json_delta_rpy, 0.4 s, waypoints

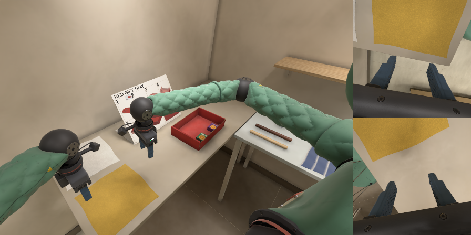R 594 233 159, 0 0 -100, 98 21 0, 57. L 499 479 162, 0 -1 -100, -93 -37 0, 55. Base. Camera 79 349 701, 73 -36 -58, -42 -91 3

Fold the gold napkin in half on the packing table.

{"right": {"position": {"x": -21.3, "y": 62.6, "z": 3.7}, "rotation": {"roll": 0.1, "pitch": 0.0, "yaw": 10.1}}, "left": {"position": {"x": -0.6, "y": 1.0, "z": -0.2}}}
